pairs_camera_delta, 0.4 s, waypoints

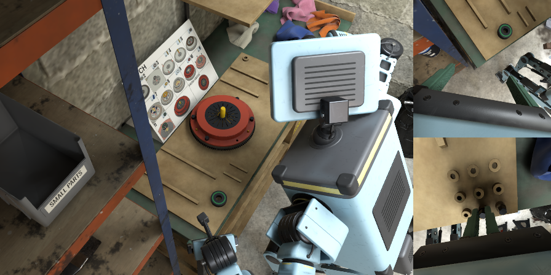R 395 -227 1605, 0 57 82, 53 -69 48, 14. L 11 305 1107, -9 12 99, 98 -16 11, 110. Base. Camera 1237, 0 -57 -82

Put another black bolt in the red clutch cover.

R: position x=-4 y=-10 z=-17 grip=-13 | L: position x=+0 y=+0 z=+0 | base forward=+0 left=-1 turn_left=+0.0
